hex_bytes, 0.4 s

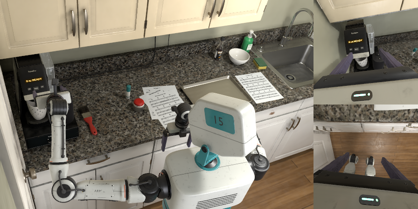R 259 1338 1101, 0 100 0, 96 0 29, 128. L -354 1038 1108, -37 45 81, 91 0 42, 104. Base. Camera 1402, 8 69 72, 99 -12 0

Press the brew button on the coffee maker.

80080080080080080000098389C7A17F87CF804309800800800
